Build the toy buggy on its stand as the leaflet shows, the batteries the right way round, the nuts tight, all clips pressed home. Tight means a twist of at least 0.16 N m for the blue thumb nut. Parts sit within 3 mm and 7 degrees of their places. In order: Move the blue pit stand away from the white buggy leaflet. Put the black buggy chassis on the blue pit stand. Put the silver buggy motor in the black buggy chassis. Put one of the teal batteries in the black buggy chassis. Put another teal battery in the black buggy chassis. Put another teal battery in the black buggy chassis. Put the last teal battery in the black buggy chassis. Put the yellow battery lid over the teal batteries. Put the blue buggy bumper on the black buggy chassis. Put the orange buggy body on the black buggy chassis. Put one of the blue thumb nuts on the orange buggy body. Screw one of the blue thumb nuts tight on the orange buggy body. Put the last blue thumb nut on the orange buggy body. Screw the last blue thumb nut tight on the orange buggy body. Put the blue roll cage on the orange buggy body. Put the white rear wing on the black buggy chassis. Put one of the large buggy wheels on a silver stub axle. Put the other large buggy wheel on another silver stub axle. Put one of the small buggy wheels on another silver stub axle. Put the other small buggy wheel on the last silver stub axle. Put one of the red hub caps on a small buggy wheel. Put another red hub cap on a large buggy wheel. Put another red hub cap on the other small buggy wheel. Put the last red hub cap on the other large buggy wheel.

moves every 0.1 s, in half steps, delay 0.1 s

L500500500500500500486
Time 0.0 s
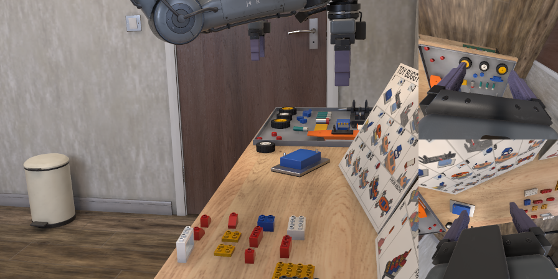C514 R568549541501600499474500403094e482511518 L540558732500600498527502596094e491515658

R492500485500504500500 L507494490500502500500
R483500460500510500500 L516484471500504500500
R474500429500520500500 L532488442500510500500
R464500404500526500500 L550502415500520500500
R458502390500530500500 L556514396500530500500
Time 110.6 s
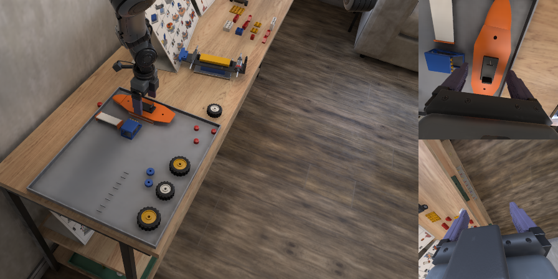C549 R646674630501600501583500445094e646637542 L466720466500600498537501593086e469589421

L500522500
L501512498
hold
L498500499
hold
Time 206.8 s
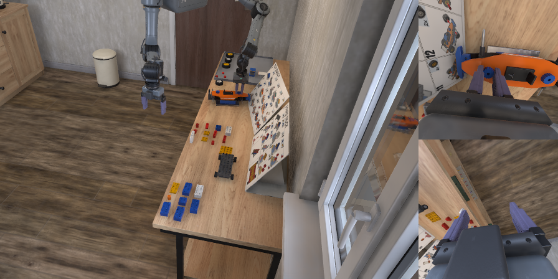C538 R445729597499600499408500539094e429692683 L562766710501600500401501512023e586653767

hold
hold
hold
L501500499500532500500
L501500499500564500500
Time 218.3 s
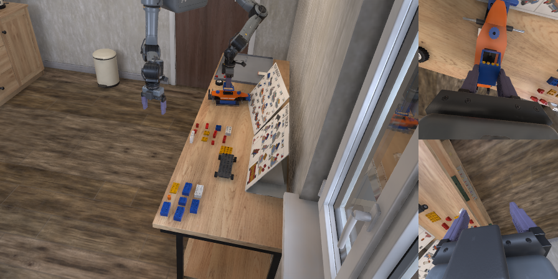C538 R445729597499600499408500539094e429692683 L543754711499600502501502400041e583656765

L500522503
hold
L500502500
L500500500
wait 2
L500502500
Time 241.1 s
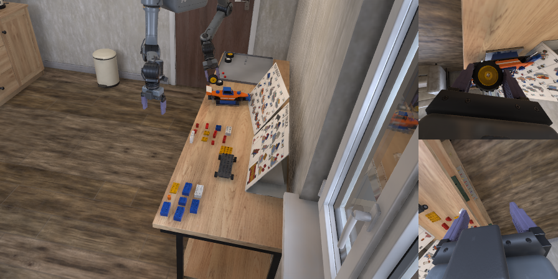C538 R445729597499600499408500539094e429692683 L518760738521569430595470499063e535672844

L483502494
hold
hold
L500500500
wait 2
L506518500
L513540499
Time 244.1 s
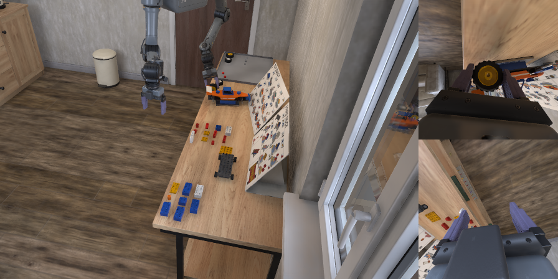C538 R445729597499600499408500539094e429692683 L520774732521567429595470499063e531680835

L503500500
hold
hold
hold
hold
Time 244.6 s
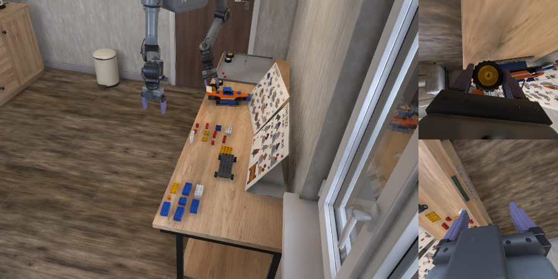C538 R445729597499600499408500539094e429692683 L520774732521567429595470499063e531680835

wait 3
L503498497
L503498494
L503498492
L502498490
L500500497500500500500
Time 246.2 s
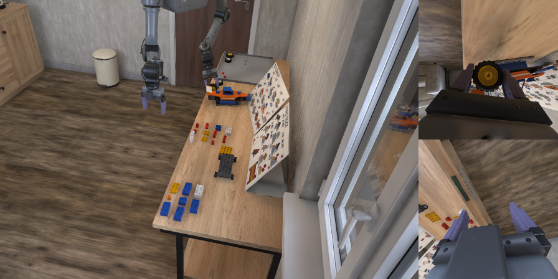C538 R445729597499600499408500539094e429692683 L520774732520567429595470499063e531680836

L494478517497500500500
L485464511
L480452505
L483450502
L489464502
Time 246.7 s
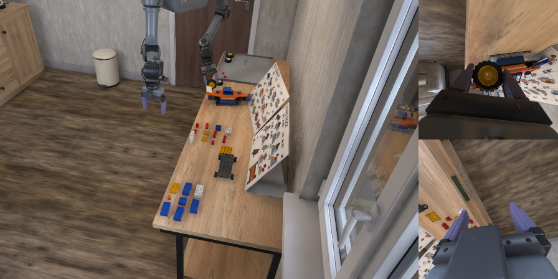C538 R445729597499600499408500539094e429692683 L517766735521567428595470499063e532677840

L493478501
L494490500
hold
L500500500499498501500
hold
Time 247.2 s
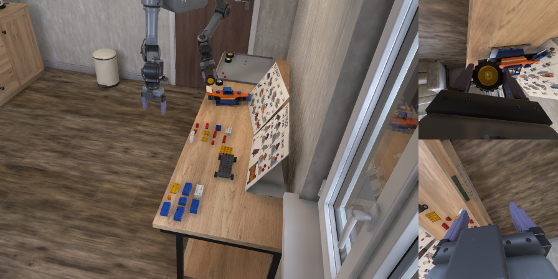C538 R445729597499600499408500539094e429692683 L515761735521567428595470500063e531675842

L500500500500500500500
L500500500
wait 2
L507518502
L514540501
L517552498
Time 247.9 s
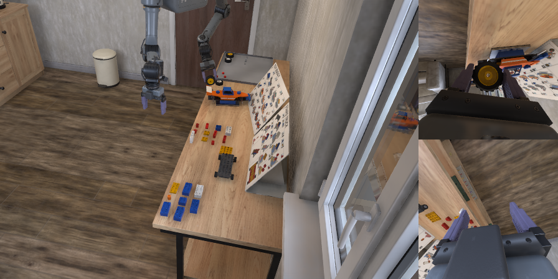C538 R445729597499600499408500539094e429692683 L516764736521566428595470500063e531676841

L517554498
L513540496
L509522495
hold
L500502500
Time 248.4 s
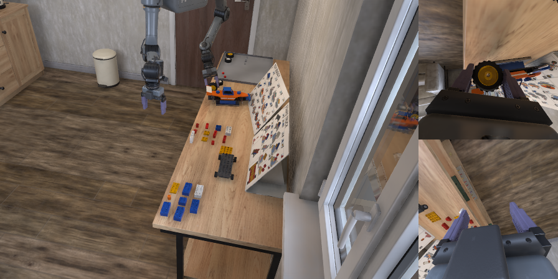C538 R445729597499600499408500539094e429692683 L520774734521566428595470500063e531679837

hold
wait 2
L499500499
L497500494
L498500491
L498500491501498499500
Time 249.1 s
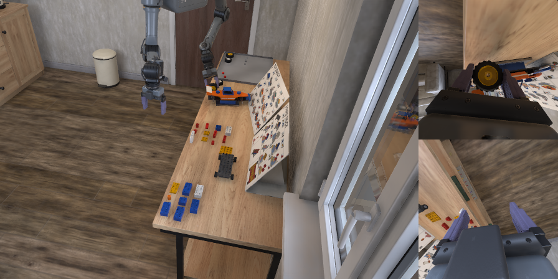C538 R445729597499600499408500539094e429692683 L519774734521566428595470500063e530679837

L499498493
L497498494500500500500
L500500494
L502500493
L502500493
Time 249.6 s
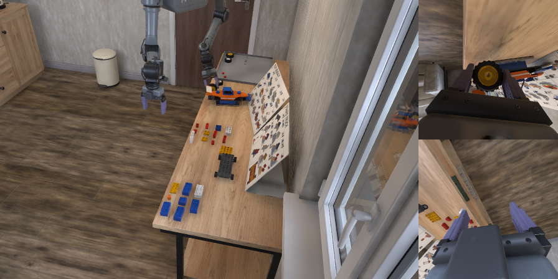C538 R445729597499600499408500539094e429692683 L519774732522567429595470500063e529680835

L500500492
L500500492
L500500492
L499500490
L498500489
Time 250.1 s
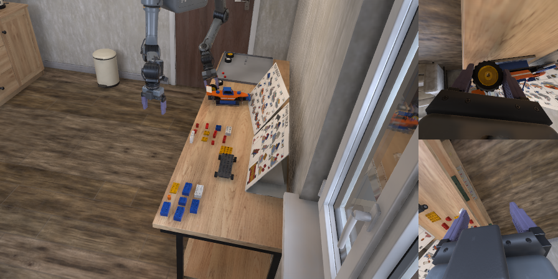C538 R445729597499600499408500539094e429692683 L519774730522567429595470500063e529681834

L499500487
L499500490
L499500490
L499500490
L500500489
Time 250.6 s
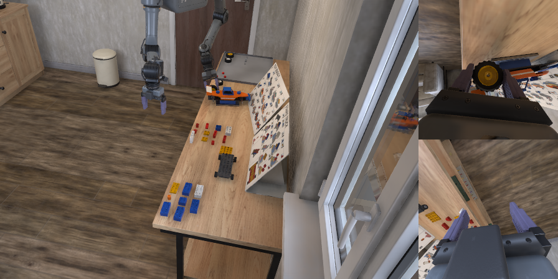C538 R445729597499600499408500539094e429692683 L519774727522567429595470501063e529682832

L500500489
L500500489
hold
hold
hold
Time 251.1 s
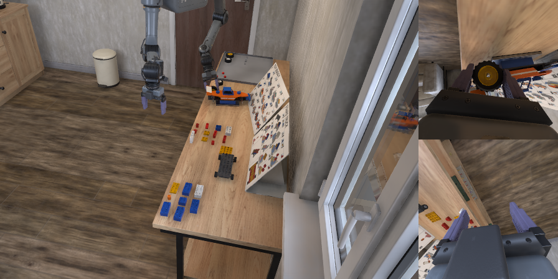C538 R445729597499600499408500539094e429692683 L519774724522567429595470500063e528683831

hold
hold
hold
hold
hold
L500500500500500500516
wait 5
L498494507
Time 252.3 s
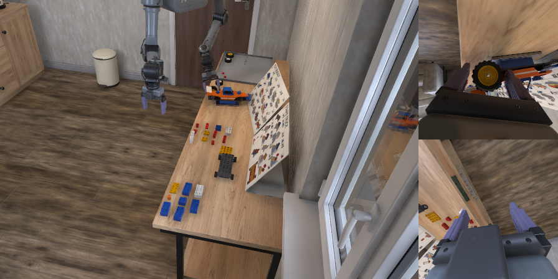C538 R445729597499600499408500539094e429692683 L519774724522567429595470500079e528683831

L492476524
L485460546
L481446571
L478446591
L478464607
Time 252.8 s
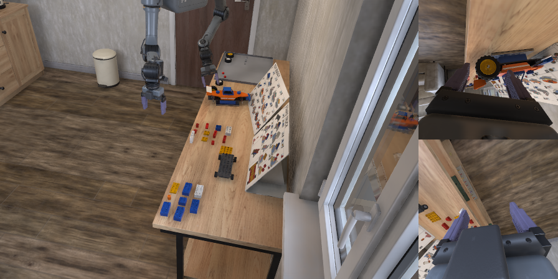C538 R445729597499600499408500539094e429692683 L516764737521567429595470500079e531674844

L482480617
L486486621
L491488620
L493492620
L498494619
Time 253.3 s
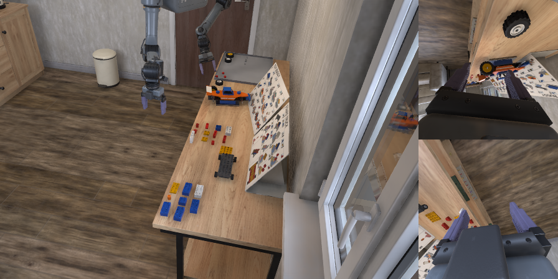C538 R445729597499600499408500539094e429692683 L512759766521567429595470500079e534660856

L502496618e520458522
L506500619506504500500e525458518
L512504619517514498500e535452517
L517506622529522496500
L521508627540530493500
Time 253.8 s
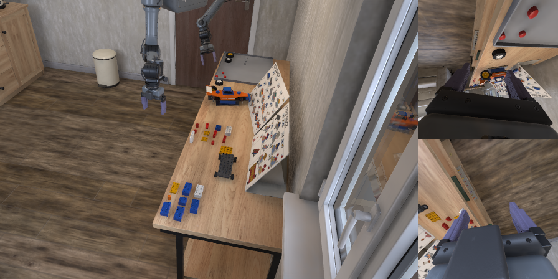C538 R445729597499600499408500539094e429692683 L513758800518571432595469494079e541647863

L524510627550538489500
L529510620556540487500
L533512613557538483500
L539514608558538480500
L543514607556538476500
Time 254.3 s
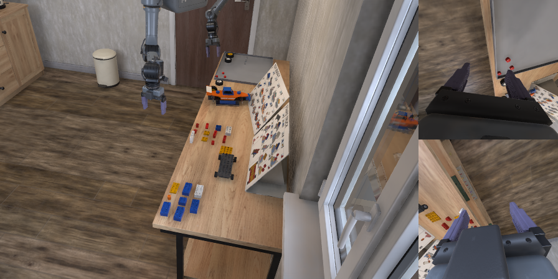C538 R445729597499600499408500539094e429692683 L521761835510594467581473449079e556633863

L551514603555534471500
L555514601552532468500
L563516602550530465500
L569518602546528461500
L573520601539526459500
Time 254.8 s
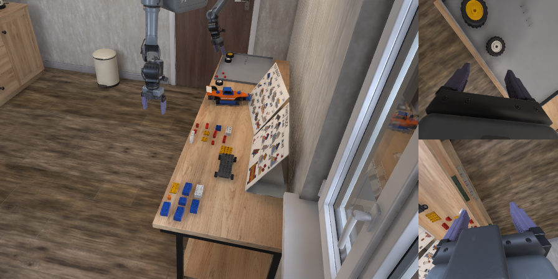C538 R445729597499600499408500539094e429692683 L537764865534594510553490416079e554635863

L571518595531520463500
L564514579524514470500
L553510560517510477500
L536508540509506486500
L519506521505502493500
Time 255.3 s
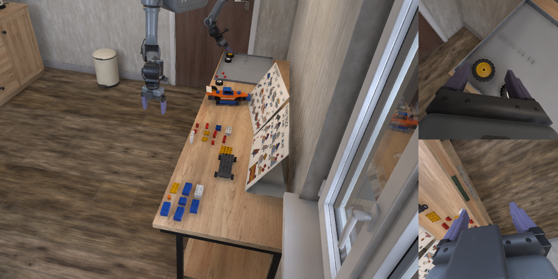C538 R445729597499600499408500539094e429692683 L557768890564573524534501406079e539648863

L510502507502500496500
hold
hold
hold
hold
L499518499
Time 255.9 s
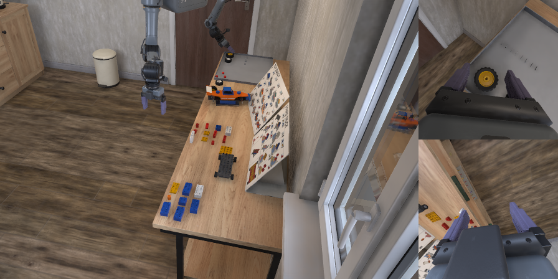C538 R445729597499600499408500539094e429692683 L559768892566571524534501406079e538649863

L500534497501500499500
L499538496
L500532500
L501526501
L501522499
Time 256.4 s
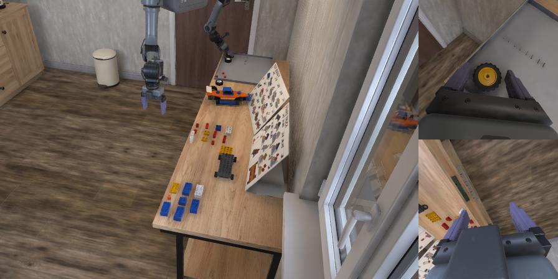C538 R445729597499600499408500539094e429692683 L559776892566571525534501406079e533656860

L499512499
hold
L501500501
hold
hold
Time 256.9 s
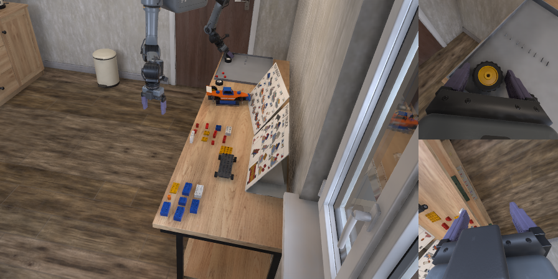C538 R445729597499600499408500539094e429692683 L559779892566571525534501406079e531658859

hold
L500500500500500500474
hold
hold
hold
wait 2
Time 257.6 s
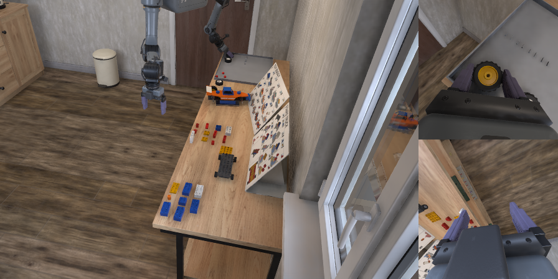C538 R445729597499600499408500539094e429692683 L559779892566571525534501406063e531658859

L501496499499502501500
L504480496500508508500e536472510
L507464493499516517500
L515458489500526530500
L513464485502534541500
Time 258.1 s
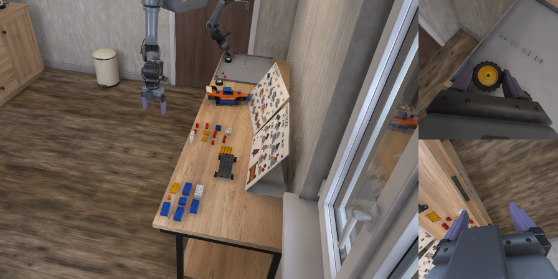C538 R445729597499600499408500539094e429692683 L560773890561577519525504403063e538652861

L513472485505540547500
L509478486509542549500
L506480489516544547500
L505480490521546546500
L505482493526546544500
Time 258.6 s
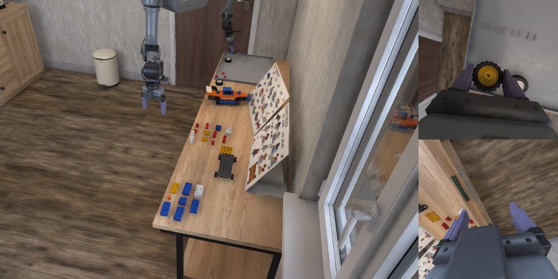C538 R445729597499600499408500539094e429692683 L564767886528595511482517403063e562632859

L507482496531548542500
L509480498535550538500
L513478499538550536500
L513478499540552531500
L516476499543554526500
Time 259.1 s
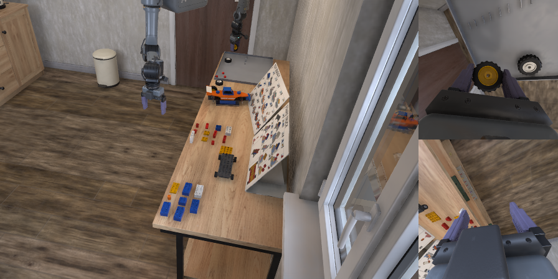C538 R445729597499600499408500539094e429692683 L567761885503592539429529436063e573619854

L520474498544554522500
L526472493546552518500
L539464486545550513500
L548456478541546509500
L557450470527530505500
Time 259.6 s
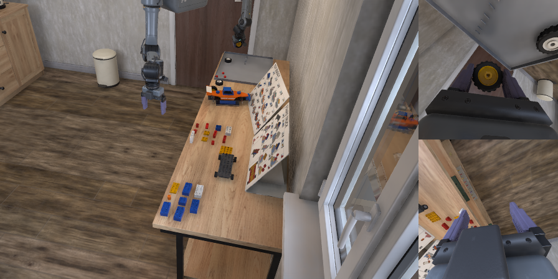C538 R445729597499600499408500539094e429692683 L574753882515573567406532486063e573624853

L555450468513514502500
L545460478506506500500
L528478486
L512492495
hold
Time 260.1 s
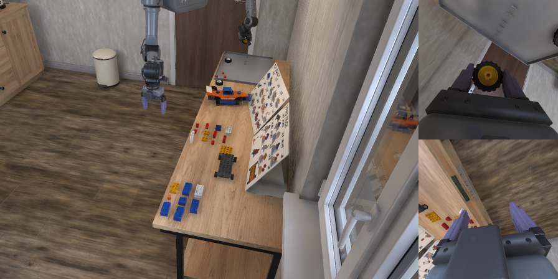C538 R445729597499600499408500539094e429692683 L586742876522567571405531500063e575621851

L500500500
hold
hold
B501497500
B503493500
B506488500
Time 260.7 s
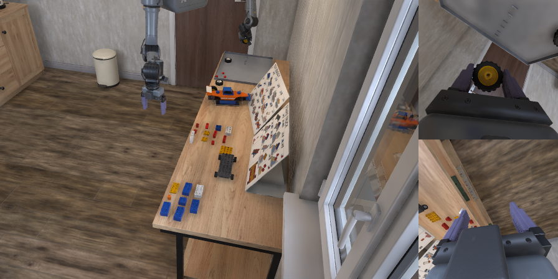C538 R445729596499600499408500539094e429692682 L585742875522567571405531500063e575621850

B508482500
B510477500
B512473500
B514468500
B516464500
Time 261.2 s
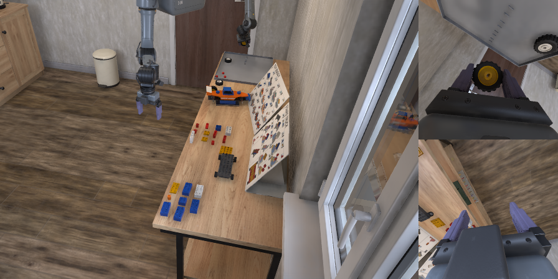C538 R441729584499600499408500539094e425692671 L581742863522567571405531500063e571621840

B518460500
B519456499
B521451499
B522448500
B524446500
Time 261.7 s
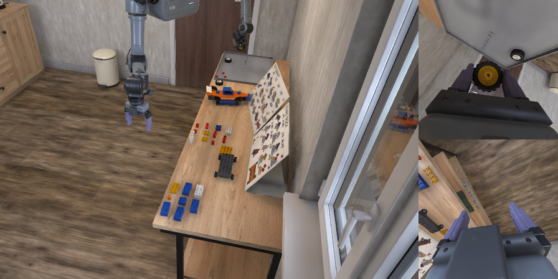C538 R430729555499600499408500539094e414692641 L571742834522567571405531500063e561621809

B525443500
B526441500
B527439500
B528437500
B528435500
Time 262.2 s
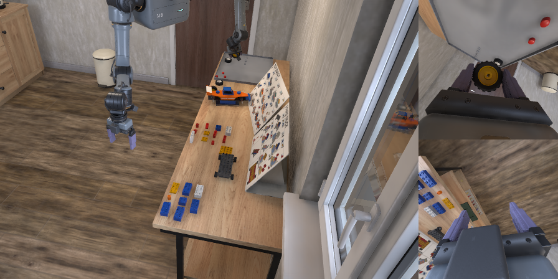C538 R418729520499600499408500539094e402692606 L559742799522567571405531500063e549621775

B529435499
B529435499
B529435500
B528435500
B528436500
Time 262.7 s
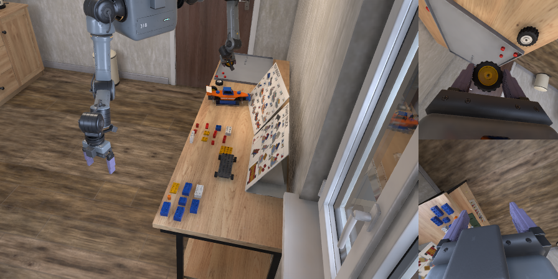C538 R406729486499600499408500539094e391692576 L547742765522567571405531500063e538621744

B528437500
B527438500
B526440499
B525442499
B524445500
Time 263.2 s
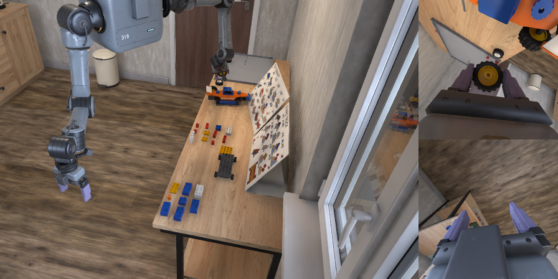C538 R393729450499600499408500539094e378692540 L534743729522567571405531500063e525621708

L501498501 B523448500
B521452500
B520456500
B518459500
B516463500
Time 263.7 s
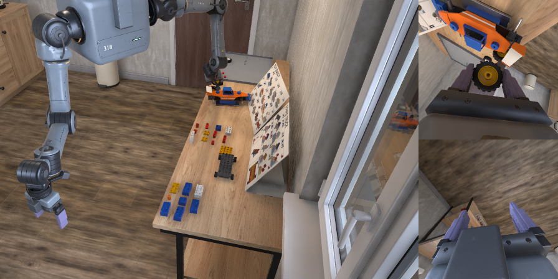C538 R382729420499600499408500539094e366692506 L524742698522567571405531500063e513621674

B514468500
B512473500
B510477500
B508482500
B506487500
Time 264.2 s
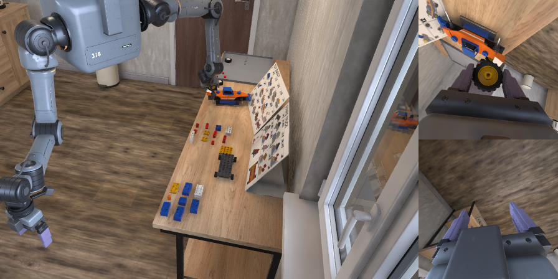C538 R376729405499600499408500539094e361692491 L518742683522567571405531500063e508621659

B504492500
hold
hold
hold
L500520500
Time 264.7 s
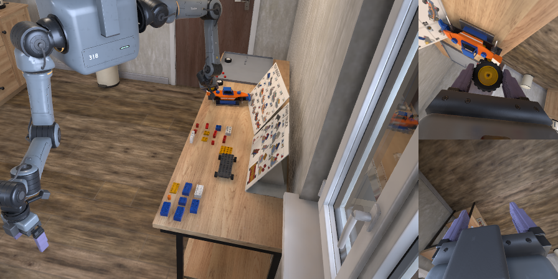C538 R376729403499600499408500539094e360692489 L518742682522567571405531500063e507621657

L499546499
L497570500
L499580501
L500564503
L501538504
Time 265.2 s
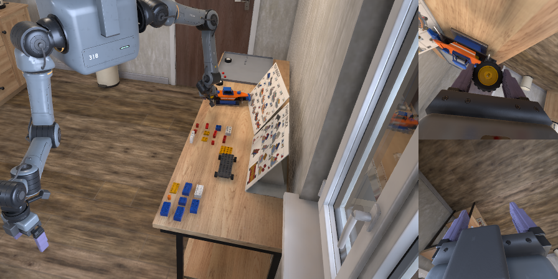C538 R376729403499600499408500539094e360692489 L517760682522566572405531500063e503637655

L504510510
L502492511500500497500
L502490509
hold
hold
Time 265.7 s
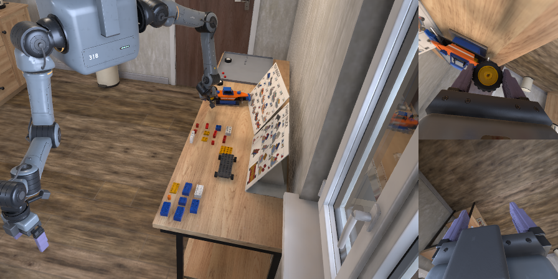C538 R376729403499600499408500539094e360692489 L518760684523566571405532500063e503637656

hold
hold
L507518499
L516538499500498500500
L517550498
L517552498
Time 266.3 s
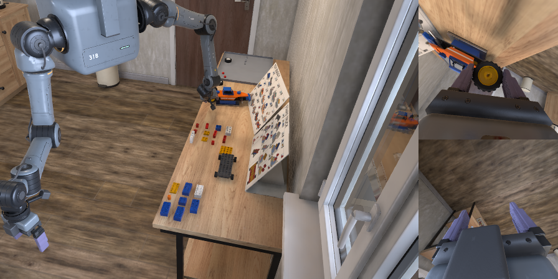C538 R376729403499600499408500539094e360692489 L520766684522566572405532499063e501644653

L513538502499500501500
L507520505
L504508504500500500500
hold
hold
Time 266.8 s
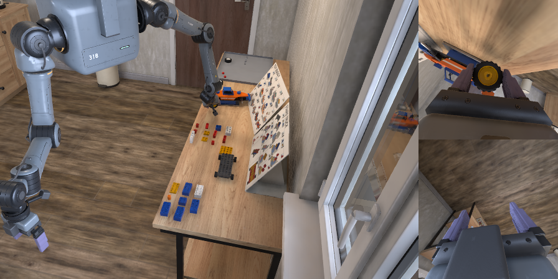C538 R376729403499600499408500539094e360692489 L523773685521566572405532499063e500649651

hold
hold
L500500503
L501500507
L502500509
L502500509
